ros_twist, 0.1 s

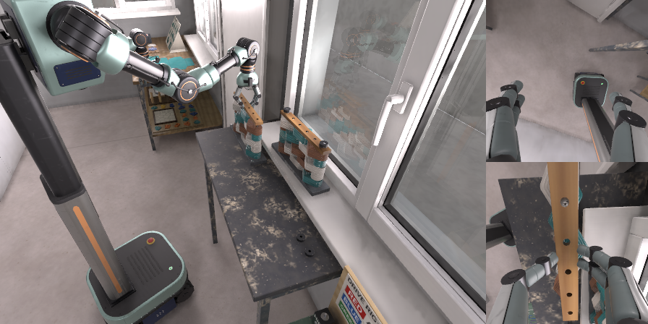R 629 -193 205, -1 0 -100, 93 -38 -1, 26, tips 0 -21 145, 12 22 146, -12 21 146. L 424 327 174, 0 0 -100, 0 -100 0, 126, tips 0 75 145, 12 -74 147, -12 -74 147. Base. Camera -112 -1030 782, 51 59 -62, 76 -65 0

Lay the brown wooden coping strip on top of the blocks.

right_twist: {linear: {x: -0.004, y: 0.000, z: -0.024}, angular: {x: 0.00, y: 0.00, z: 0.00}}
right_gripper: {position: 0.011}
right_thumb: {thumb_x: 0.000, thumb_y: 0.000, thumb_z: 0.000}
right_index: {index_x: 0.000, index_y: 0.000, index_z: 0.000}
right_middle: {middle_x: 0.000, middle_y: 0.000, middle_z: 0.000}
left_twist: {linear: {x: 0.000, y: 0.000, z: 0.000}, angular: {x: 0.00, y: 0.00, z: 0.00}}
left_gripper: {position: 0.126}
left_thumb: {thumb_x: 0.000, thumb_y: 0.000, thumb_z: 0.000}
left_index: {index_x: 0.000, index_y: 0.000, index_z: 0.000}
left_middle: {middle_x: 0.000, middle_y: 0.000, middle_z: 0.000}
cmd_vel: {linear: {x: 0.000, y: 0.000}, angular: {z: 0.00}}
